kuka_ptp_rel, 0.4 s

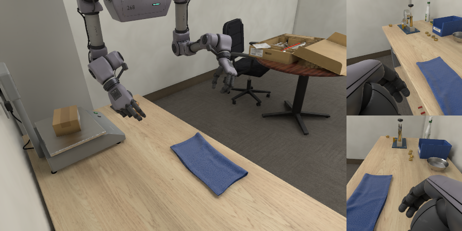R joints -17 1 129 20 -74 21, 381 -190 202, 1 50 -87, 99 -14 -7, 40, tips 15 19 124, 23 74 126, 5 74 125, -11 40 66, -27 37 60. L joints -17 3 129 21 -72 21, 381 193 202, 1 -50 -87, -99 -13 6, 40, tips 15 -19 125, 23 -75 126, 5 -74 126, -11 -40 66, -27 -38 59. Torso joints 718. Base. Camera 1163 -417 649, -78 37 -51, 47 88 -7

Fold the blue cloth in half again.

R: PTP_REL {A1 -0.09, A2 -0.12, A3 0.03, A4 -0.05, A5 0.00, A6 -0.07}
R: GRIP(39.9)
L: PTP_REL {A1 -0.11, A2 0.12, A3 0.06, A4 0.05, A5 0.04, A6 0.06}
SET_base({forward -1.6, left -16.4, turn_left 1.82})
